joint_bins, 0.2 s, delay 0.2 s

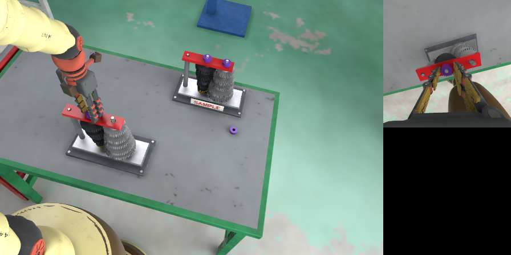R joints -12 -2 34 108 -1 40 -156, 465 93 233, -1 -1 -100, -19 -98 1, 38. Torso joints 280. Base. Camera 31 -310 1007, 53 9 -85, 28 -96 7

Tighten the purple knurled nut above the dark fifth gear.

128 128 128 128 128 128 128 2 128 128 128 128
